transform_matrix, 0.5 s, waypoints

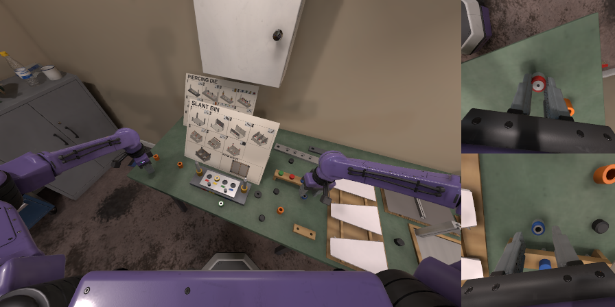R 399 -323 59, 0 0 -100, 4 100 0, 44. L 531 392 38, 0 0 -100, 79 61 0, 22. Base. Head 0 52. Camera 126 0 673, 62 0 -79, 0 -100 0
right matrix: -0.999 0.042 0.001 0.399 0.042 0.999 0.000 -0.323 -0.001 0.000 -1.000 0.059; gripper: 0.044
left matrix: -0.614 0.789 -0.002 0.531 0.789 0.614 -0.001 0.392 0.000 -0.002 -1.000 0.038; gripper: 0.022
base: 0.000 0.000 0.000
head: 0.001 0.906

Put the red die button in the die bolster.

right matrix: -0.999 0.042 0.004 0.399 0.042 0.999 0.002 -0.323 -0.004 0.002 -1.000 0.059
left matrix: -0.614 0.789 -0.002 0.531 0.789 0.614 -0.002 0.392 0.000 -0.003 -1.000 0.065; gripper: 0.000
